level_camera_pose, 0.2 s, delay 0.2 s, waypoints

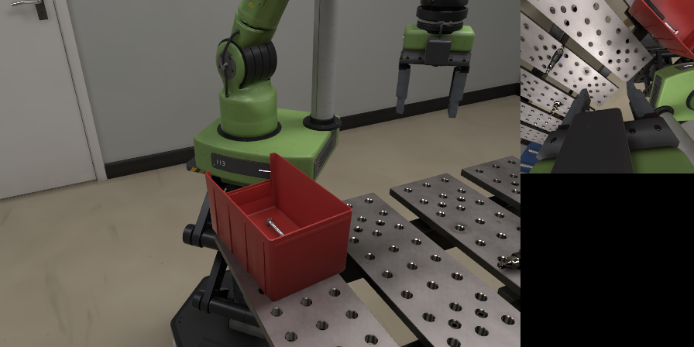R 260 266 680, 0 100 0, -96 0 28, 68. Camera 1313, -2 49 87, 100 3 0
R565566420500600500404500528068

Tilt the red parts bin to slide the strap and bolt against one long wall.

R545574417500600500400500493046
